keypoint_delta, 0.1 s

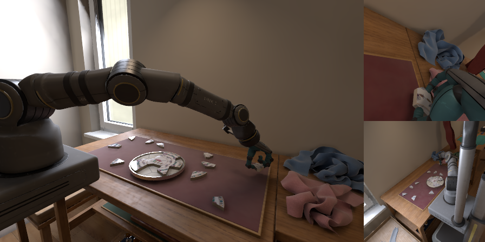R 264 280 526, 0 100 0, 99 0 13, 17, tips 14 19 91, 14 60 91, 5 38 53. Base. Camera 1096, 0 22 98, 100 -1 0

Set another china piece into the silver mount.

R487499504515499499484499498t500506499i501494498m500500500 B500500500
